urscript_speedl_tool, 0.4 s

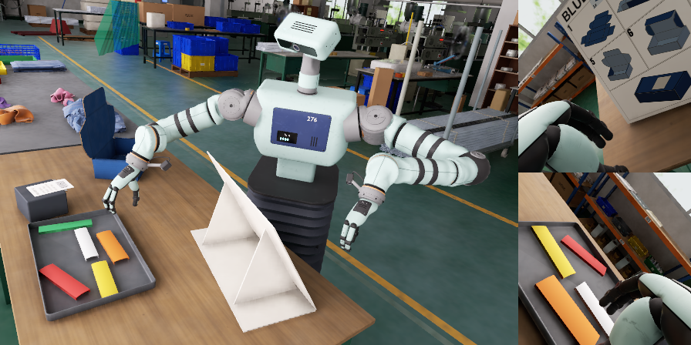R -323 548 924, 1 100 1, -70 1 -72, 52, tips 13 7 105, 18 72 106, 3 72 105. L 280 521 796, 0 100 0, 57 0 82, 32, tips 12 -17 104, 18 -61 105, 4 -62 105. Base. Camera 1462, 4 40 91, 100 -10 0

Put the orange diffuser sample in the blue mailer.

speedl(in_tool([0.029, 0.100, 0.149, 0.00, 0.00, 0.29]), a=5) # right
rq_move(90) # right
set_thumb([0.000, 0.000, 0.000]) # right
set_index([0.000, 0.000, 0.000]) # right
set_middle([0.000, 0.000, 0.000]) # right
speedl(in_tool([0.000, 0.000, 0.000, 0.00, 0.00, 0.00]), a=5) # left
rq_move(154) # left
set_thumb([0.000, 0.000, 0.000]) # left
set_index([0.000, 0.000, 0.000]) # left
set_middle([0.000, 0.000, 0.000]) # left
set_base([0.000, 0.000, 0.000])
